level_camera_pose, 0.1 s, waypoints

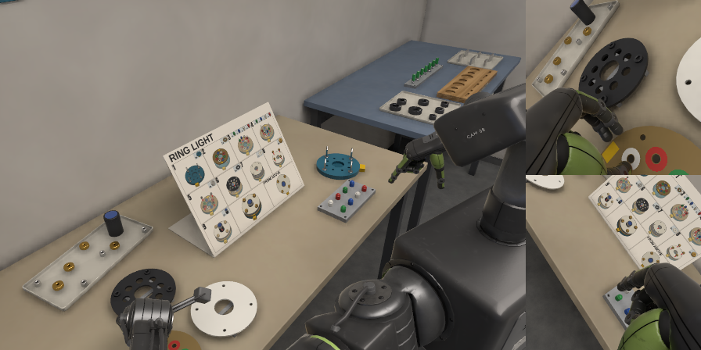R 368 574 821, -1 100 -1, -98 -1 22, 72, tips 15 -12 123, 15 105 124, 7 44 75, -10 40 66, -21 39 60. L -241 735 503, -2 100 2, 55 2 -84, 30, tips 15 -26 124, 23 -71 125, 6 -71 124, -10 -42 57, -21 -41 52. Base. Camera 1614, -1 55 83, 100 2 0
R592644455499600499402499522072t500500500i500500500m500500500r500500500l500500500 L440684376498600502555502416030t500500500i500500500m500500500r500500500l500500500 B500500500

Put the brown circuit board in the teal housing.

R592644455499600499403499523072t501500500i500500501 L440685376499600502555502416023t500495499i500503499m500503499r500502505l500501504
